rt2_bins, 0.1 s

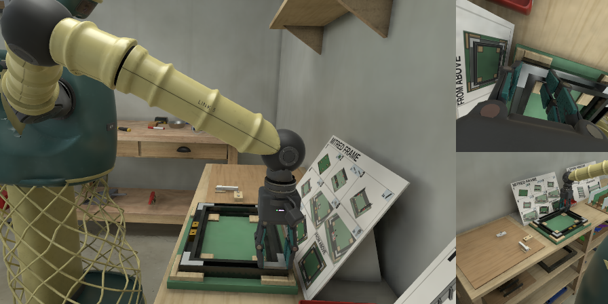R 843 -506 923, 0 0 -100, -99 -11 0, 47. Camera 814 -1078 1294, -13 96 -25, 99 14 3

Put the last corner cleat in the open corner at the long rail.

0 128 128 128 128 128 128 171
